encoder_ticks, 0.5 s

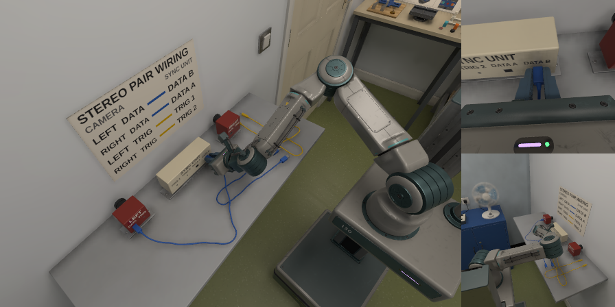R joints 111 70 73 119 -138 73 -73, 314 -551 60, 11 -81 -58, -99 -13 0, 15. Torso joints 586. Base. Camera 630 -76 821, -40 -46 -80, -72 70 -4
3309,2849,2882,3400,483,2878,1220,15,586,0,0,2048

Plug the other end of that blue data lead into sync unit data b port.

3310,2850,2884,3404,478,2882,1221,26,586,0,0,2048
